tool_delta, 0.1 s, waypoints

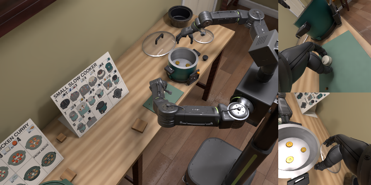R 279 1199 1296, 0 100 0, -100 0 10, 70, tips 13 -2 104, 20 81 105, 6 81 106, -9 34 55, -19 34 49. L 140 1375 1043, 1 100 0, -35 1 -94, 42, tips 12 -12 105, 20 -66 105, 5 -66 105, -8 -34 56, -18 -33 50. Base. Camera 1399, 0 80 60, 100 0 0

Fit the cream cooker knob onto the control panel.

R500500500500500499501t500499500i500500500m500500500r500500500l500500500 L500501500500500500489t500494500i500505500m500505500r500500500l500500499 B500500500
